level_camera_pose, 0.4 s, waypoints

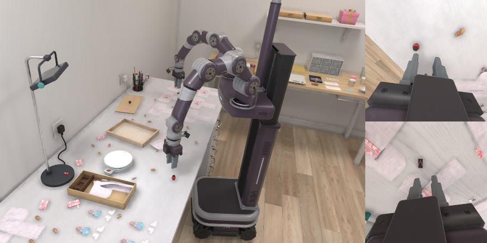R 30 911 2083, 0 100 0, 62 0 -79, 24. L 15 905 1133, 0 100 0, -55 0 84, 33. Base. Camera 986, 4 51 86, 100 -7 0
R507728771500600500562500421024 L504726533500600500445500584033 B500500500

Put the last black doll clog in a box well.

R510732777500600500545500410024 L507729527500600500441500580033
